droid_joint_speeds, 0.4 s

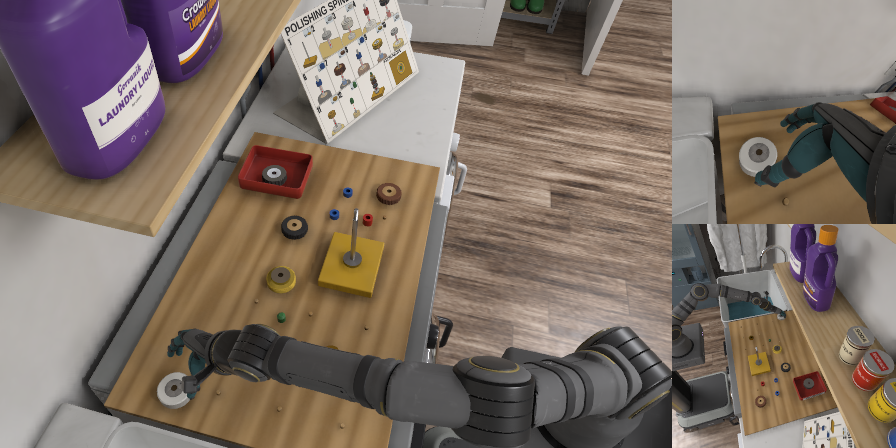R joints -40 61 -51 70 39 24 53, 703 93 71, 35 32 -88, 67 -74 0, 70, tips 13 -2 105, 20 81 105, 6 81 105. Torso joints 539. Base. Camera 391 407 902, 13 -63 -76, -97 -23 3

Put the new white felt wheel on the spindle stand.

[0.06, 0.30, -0.01, -0.30, 0.02, 0.02, 0.19, 0.13, 0.000, 0.000, 0.000, 0.000, 0.000, 0.000, 0.000, 0.000, 0.000, 0.000, 0.000, 0.000, 0.000]
